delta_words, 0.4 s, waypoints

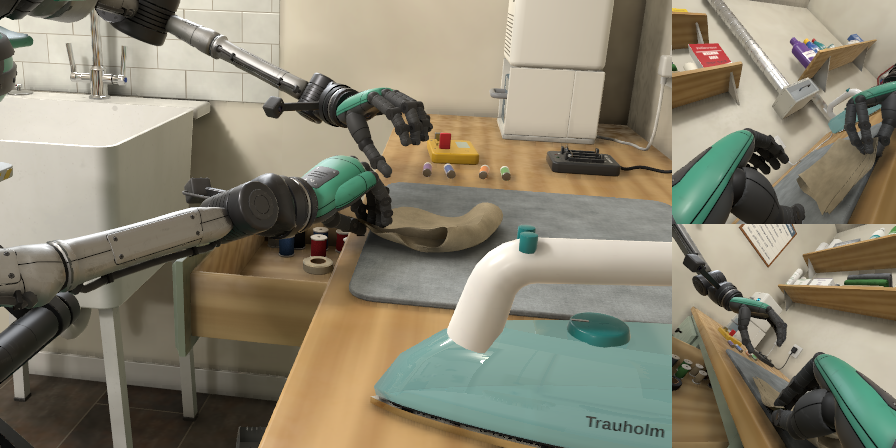R 40 270 865, 48 67 56, 44 -74 51, 1, tips 13 35 126, 17 50 125, 4 51 127, -13 49 122, -27 49 110. L 90 218 1008, 45 64 -62, -37 77 52, 52, tips 15 -13 124, 21 -80 125, 4 -80 125, -13 -81 122, -27 -83 109. Camera 471, 1 31 95, 100 -3 0

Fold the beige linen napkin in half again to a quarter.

R left 15 up 2 near 8 ccw 1 close 1t504526490i502487495m501492496r500498499l500500500 L right 0 open 1t500500500i500499500m500501500r500500500l500500500
